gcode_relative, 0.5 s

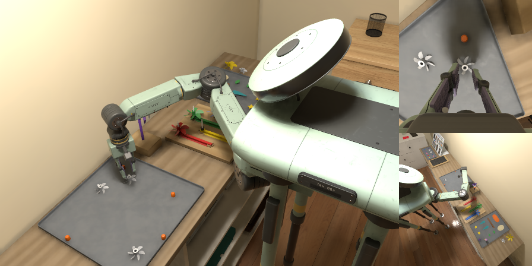R 687 106 62, 0 0 -100, -50 -87 0, 28. Base. Camera -98 742 1041, 44 -62 -65, -84 -54 -5

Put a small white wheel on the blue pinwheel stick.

G91 G1 X0.6 Y0.4 Z-28.7
